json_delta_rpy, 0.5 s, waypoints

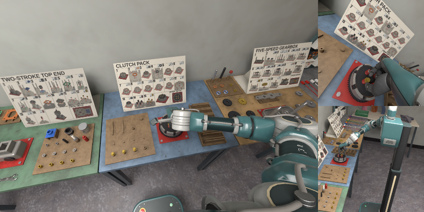R 468 -142 905, 1 0 -100, 100 -9 1, 10, tips 15 29 124, 15 64 126, 6 43 74, -10 41 66, -22 39 59. Base. Head -11 53. Camera 125 -19 1527, 59 -11 -80, -19 -98 0

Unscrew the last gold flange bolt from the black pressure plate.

{"arm": {"position": {"x": -1.2, "y": 0.8, "z": -2.0}, "rotation": {"roll": -0.3, "pitch": 0.1, "yaw": -43.7}, "grip": 0.11, "thumb": {"thumb_x": -1.3, "thumb_y": 0.1, "thumb_z": 0.0}, "index": {"index_x": 0.3, "index_y": 0.7, "index_z": -0.7}, "middle": {"middle_x": -0.2, "middle_y": 0.1, "middle_z": -0.1}, "ring": {"ring_x": 0.0, "ring_y": 0.0, "ring_z": -0.5}, "little": {"little_x": 0.4, "little_y": 0.0, "little_z": -0.7}}, "base": {"forward": 0.2, "left": 0.2, "turn_left": 0.0}}
